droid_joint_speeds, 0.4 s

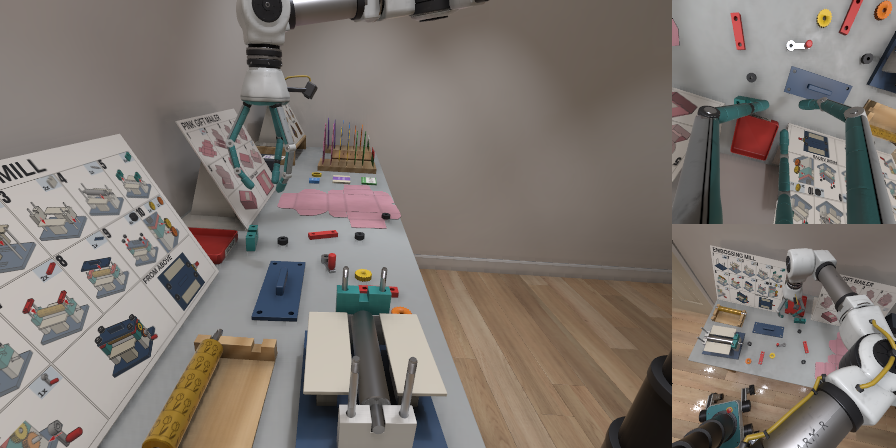R joints 83 72 -95 73 -88 78 124, 518 -520 179, 0 1 -100, 55 84 1, 53, tips 0 -33 200, 28 16 199, -28 17 199. Torso joints 461. Base. Camera 633 127 364, -34 -86 -38, -93 35 5

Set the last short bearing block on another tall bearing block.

[-0.05, -0.09, 0.06, -0.47, 0.06, 0.02, 1.08, 0.70, 0.000, 0.000, 0.000, 0.000, 0.000, 0.000, 0.000, 0.000, 0.000, 0.000, 0.000, 0.000, 0.000]
